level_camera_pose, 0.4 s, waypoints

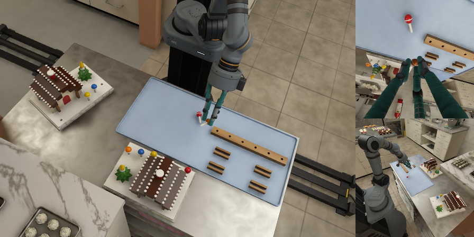R 190 891 549, -16 88 -45, 76 40 51, 23. Base. Camera 1008, 7 85 52, 100 -8 0
R547723387484588455576540551023 B500500500

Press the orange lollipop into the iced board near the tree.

R528720396476589461540546580013
